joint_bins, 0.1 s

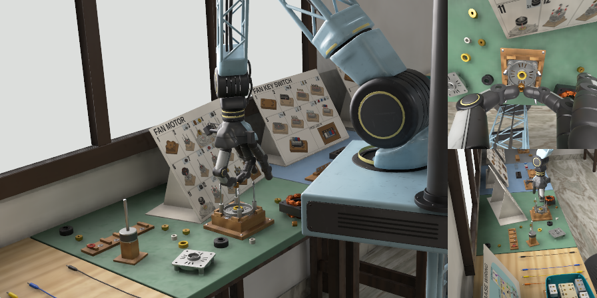R joints 10 37 -24 122 32 28 47, 529 -269 926, 0 1 -100, -28 -96 -1, 7, tips 0 -18 158, 30 111 168, 0 12 160, -30 101 173. Torso joints 580. Base. Camera -184 1257 1524, 42 -86 -29, -90 -42 -6

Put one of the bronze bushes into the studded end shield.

132 133 133 127 131 123 125 0 128 128 128 128 128 128 128 128 128 128 128 128 128 128 128 128
